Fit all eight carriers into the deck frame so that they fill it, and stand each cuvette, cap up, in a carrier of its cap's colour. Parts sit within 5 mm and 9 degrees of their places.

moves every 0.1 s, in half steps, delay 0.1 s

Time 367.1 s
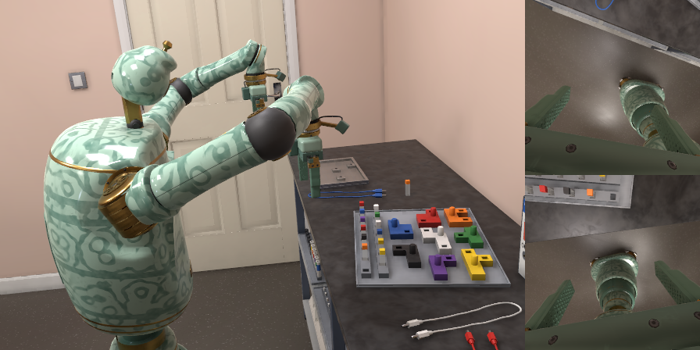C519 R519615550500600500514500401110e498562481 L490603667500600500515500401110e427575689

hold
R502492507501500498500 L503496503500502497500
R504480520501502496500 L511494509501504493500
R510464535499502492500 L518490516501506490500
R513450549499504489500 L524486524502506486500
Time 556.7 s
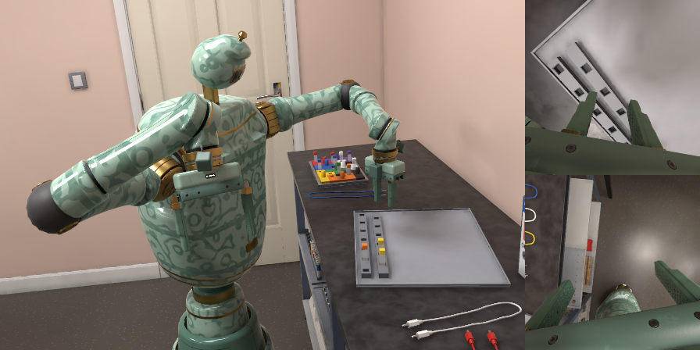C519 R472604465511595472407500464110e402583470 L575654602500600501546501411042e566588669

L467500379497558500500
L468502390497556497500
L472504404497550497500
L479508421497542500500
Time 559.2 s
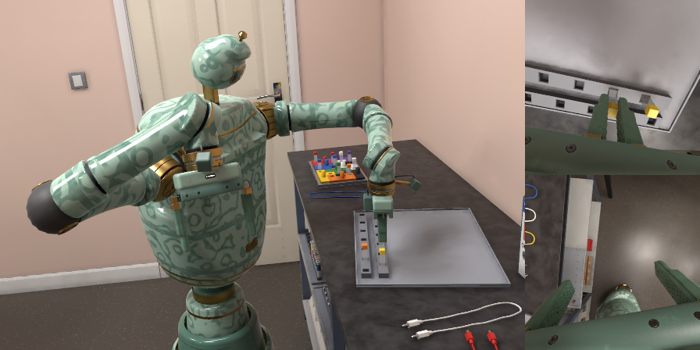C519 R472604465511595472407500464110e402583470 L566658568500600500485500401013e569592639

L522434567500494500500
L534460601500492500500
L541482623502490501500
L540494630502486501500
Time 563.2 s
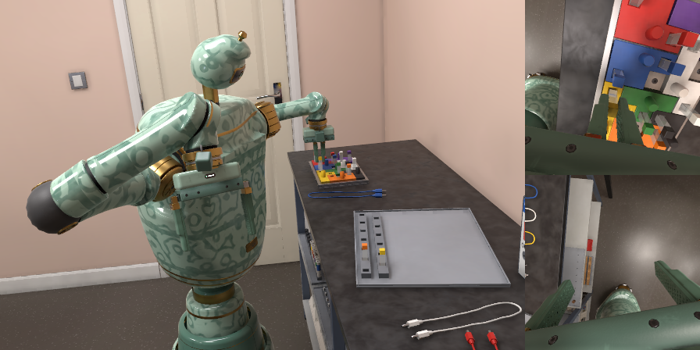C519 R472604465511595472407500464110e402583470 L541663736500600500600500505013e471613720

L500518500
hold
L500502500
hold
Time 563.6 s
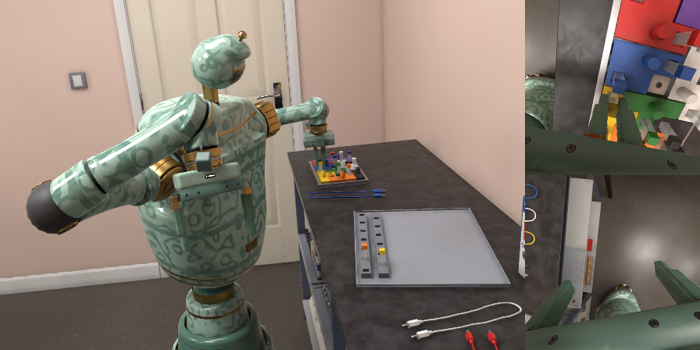C519 R472604465511595472407500464110e402583470 L541665736500600500600500505013e471615719

hold
L500500500500500500516
hold
hold
hold
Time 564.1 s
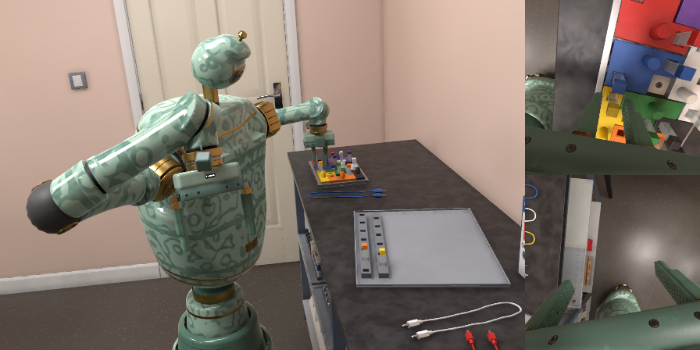C519 R472604465511595472407500464110e402583470 L541665736500600500600500505029e471615719

L500494500
L499472502
L502448494e503464508
L520446465500502500500e518458513
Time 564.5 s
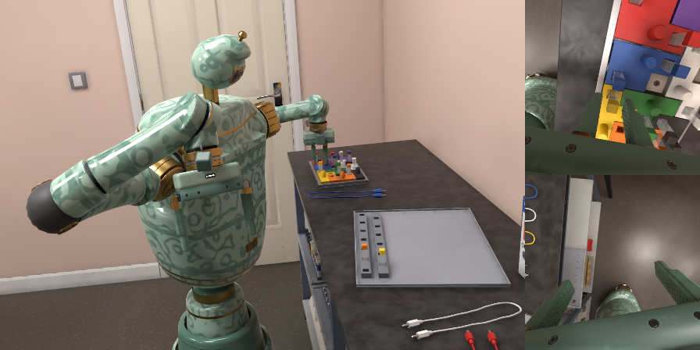C519 R472604465511595472407500464110e402583470 L541660735500600500600500506029e471611720

L545458430499506502514e537462516
L561476405499508502500e559468517
L569490393500510500500e572476515
L570498386500514500500e583482511
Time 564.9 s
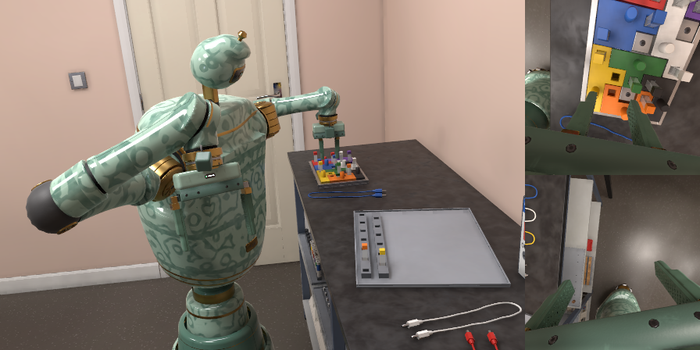C519 R472604465511595472407500464110e402583470 L553654718500600501600500500043e482604724

L567500383499516502500e593486506
L564498381497518500500e599488499
L560498382498520499500e603486491
L555500378498524499500e608486482
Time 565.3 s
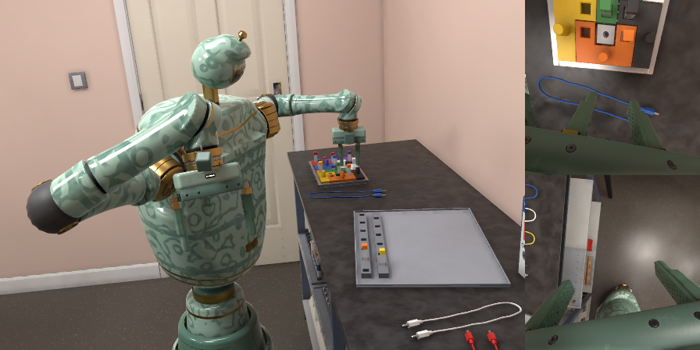C519 R472604465511595472407500464110e402583470 L567654693499600501599501487043e502601724

L551498374498526499500e612486475
L543500374498528499500
L538498371498532499500
L526500369498534499500
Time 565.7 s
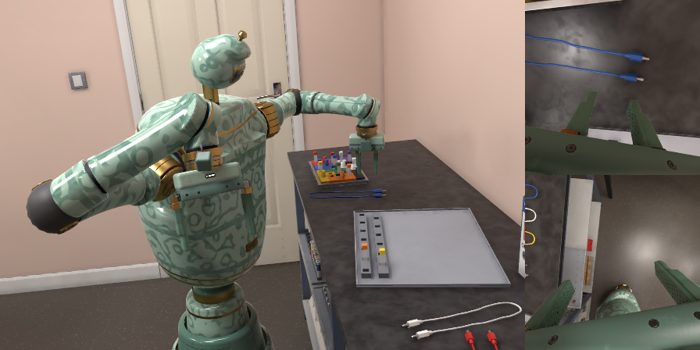C519 R472604465511595472407500464110e402583470 L577654667499600501595501467043e526597717

L517498367498536499500
L508498366498540499500
L499498367498542499500
L489498366498546499500
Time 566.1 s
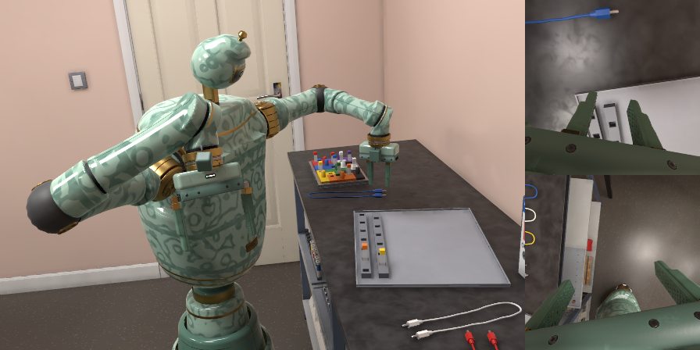C519 R472604465511595472407500464110e402583470 L580654639500600501582500443043e547594702

L481498367497546500500e577482405
L472498370497548500500
L465498369498550499500
L460498372498552499500
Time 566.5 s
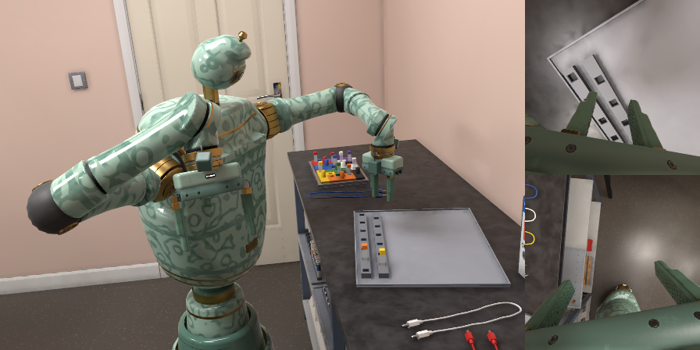C519 R472604465511595472407500464110e402583470 L575654611500600501558501418043e562591681

L456498374497552500500
L450498375497554500500
L446498376498556499500
L446498385498554499500
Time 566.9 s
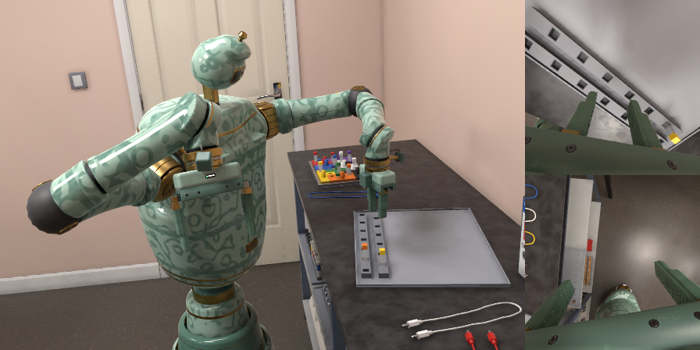C519 R472604465511595472407500464110e402583470 L565654585500600501523501403043e569591656

L450502396497550500500
L460506412497542500500
L468510430497534500500
L480514453498524499500
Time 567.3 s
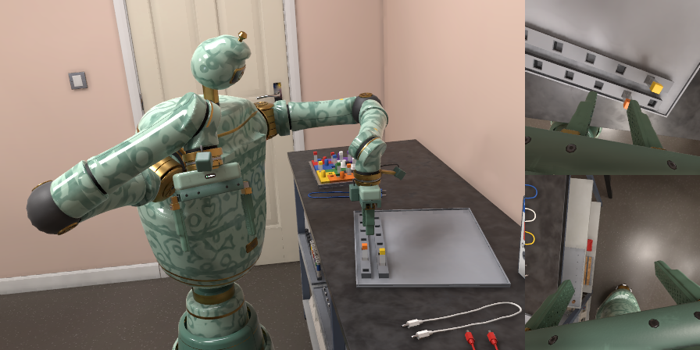C519 R472604465511595472407500464110e402583470 L556655566500600500492500400043e569593636

L487516473498514499500
L495510488498506499500e498518490
hold
hold
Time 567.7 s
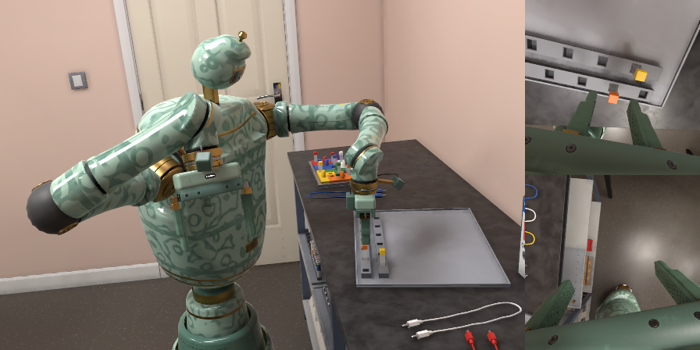C519 R472604465511595472407500464110e402583470 L554658562500600500486500401043e568596632

hold
L500510500
L498520499
L498532499
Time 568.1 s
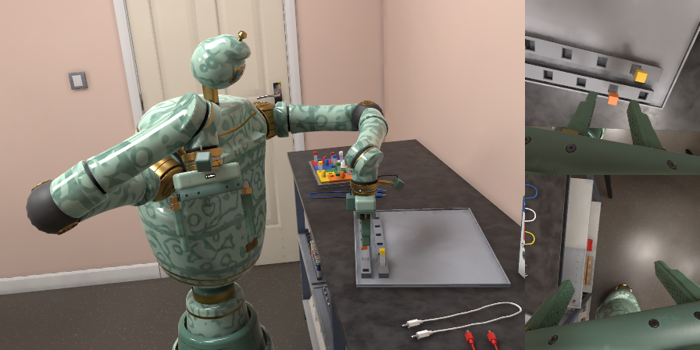C519 R472604465511595472407500464110e402583470 L554660562500600500486500401043e568597632

L500538500
L500528500499500502500
L499514502499500502460
L500502500500500500460
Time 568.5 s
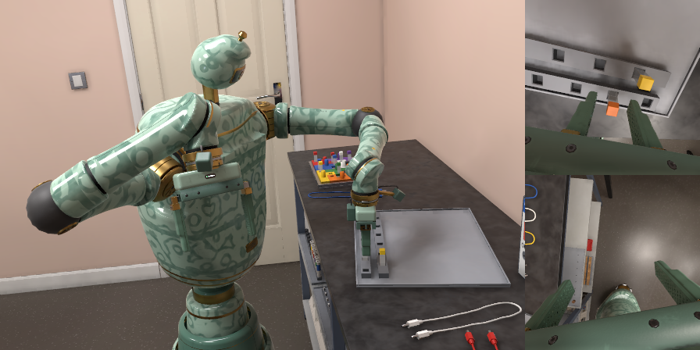C519 R472604465511595472407500464110e402583470 L554666562500600500486500401025e568601632

L499500502500500500475
hold
L499496502
L500480500
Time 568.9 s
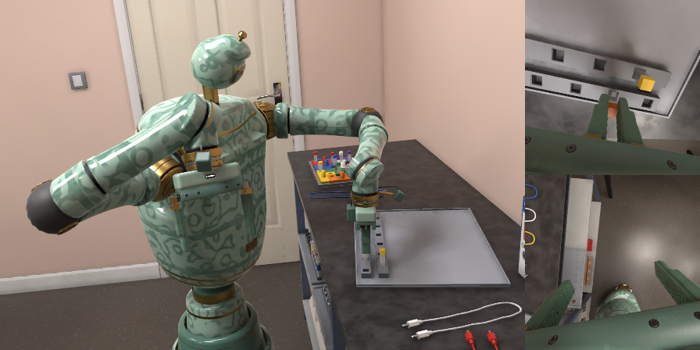C519 R472604465511595472407500464110e402583470 L554666562500600500486500401012e568601632

L502460501
L505436510
L512422523
L529432555
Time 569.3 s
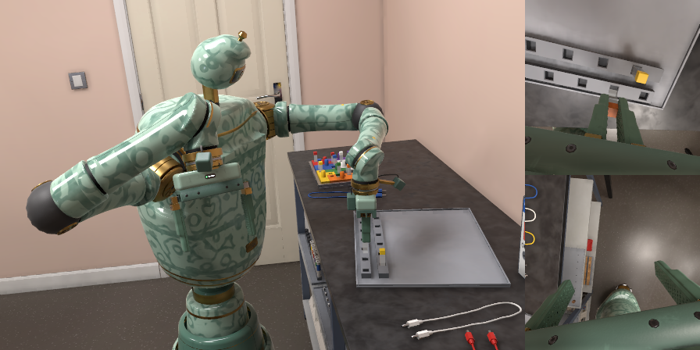C519 R472604465511595472407500464110e402583470 L555654563500600499486499401012e569593635

L547456586
L559478606502498501500
L561492613e494506617
L558500616503498500500e486514617
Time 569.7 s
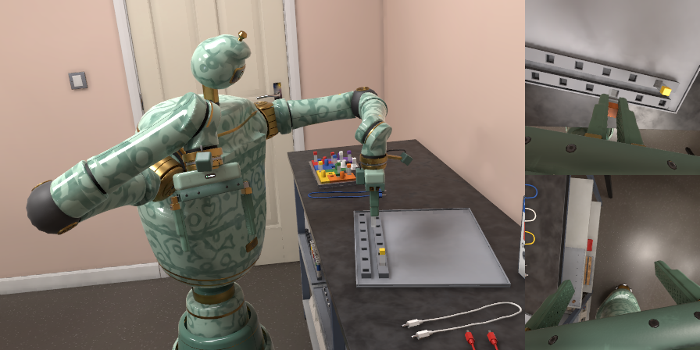C519 R472604465511595472407500464110e402583470 L566648584499600499486499401012e569590656

L555502619501498498500
L550502620
L547500623503498500500
L540500622503496500500
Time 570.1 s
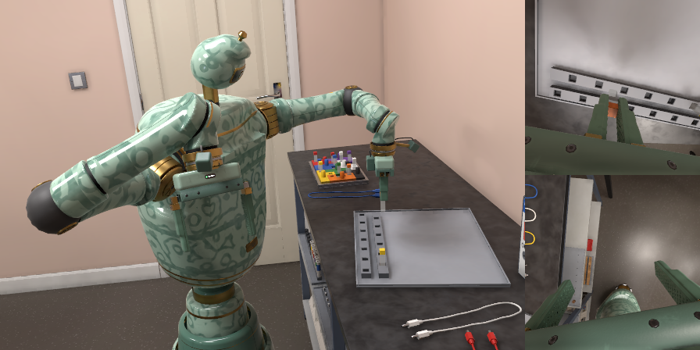C519 R472604465511595472407500464110e402583470 L576648609500600499488499401012e562593680

L533500624
L526500629500496500500
L516500631
L505502631503496500500
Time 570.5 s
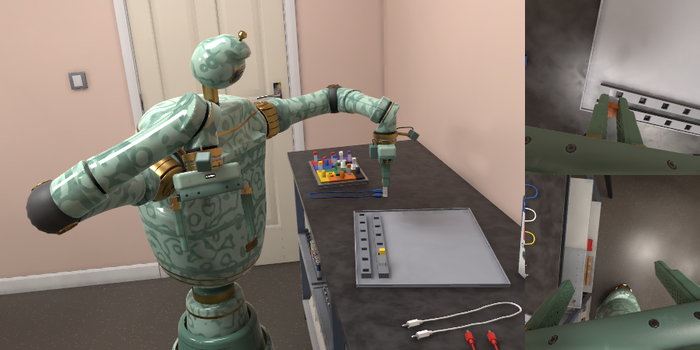C519 R472604465511595472407500464110e402583470 L582648635500600499490499400012e549594700

L496502629503494500500
L486500629
L478500629502494501500
L468500628503494500500
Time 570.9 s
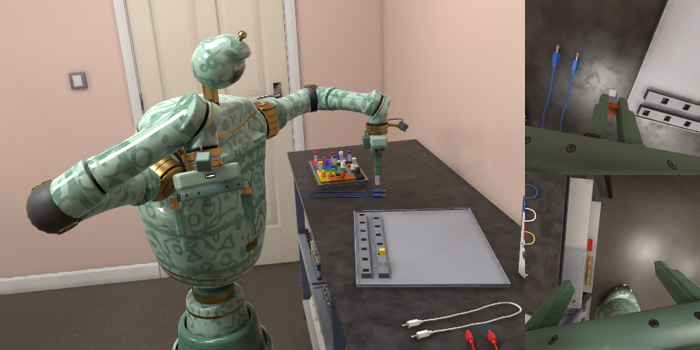C519 R472604465511595472407500464110e402583470 L579648662500600500494500400012e530595715

L460500622503494500500e394508549
L453500621500494500500e388514541
L449500617500494500500e389516531
L444500616502494501500e395512520
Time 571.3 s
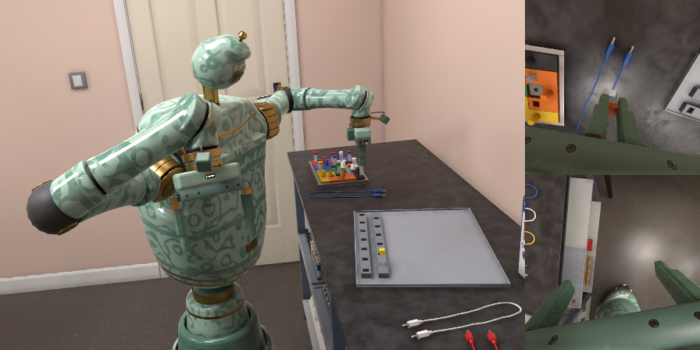C519 R472604465511595472407500464110e402583470 L569648687500600500498500400012e507597723

L441500613502494501500e400514511
L440500609502494501500e407514504
L445500600503494500500e416514499
L451504587503494500500e430516495
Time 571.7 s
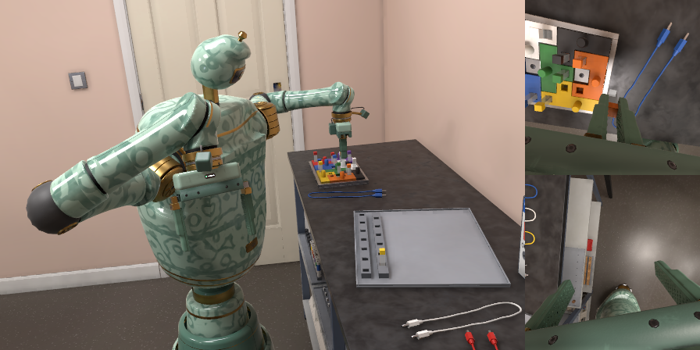C519 R472604465511595472407500464110e402583470 L557648709500600500503500400012e487601725

L458508572e447516494
L472516547502496501500e467514495
L485520527e483518496
L494518510e494512498
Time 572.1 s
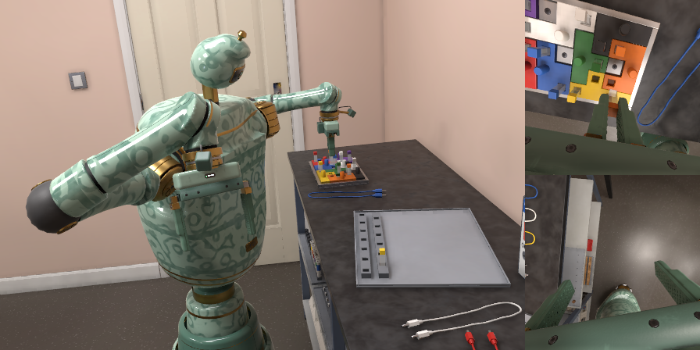C519 R472604465511595472407500464110e402583470 L550651720500600501505501400012e479604723

hold
L500502500
hold
hold
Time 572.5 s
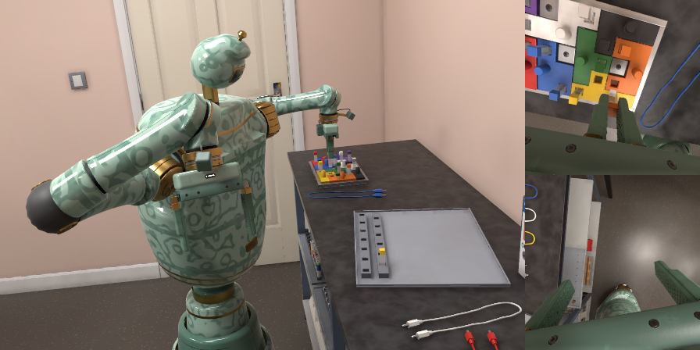C519 R472604465511595472407500464110e402583470 L550653721500600501505501400012e478605723

hold
L504504495
L505512494
L505526494
L504538498e501530496
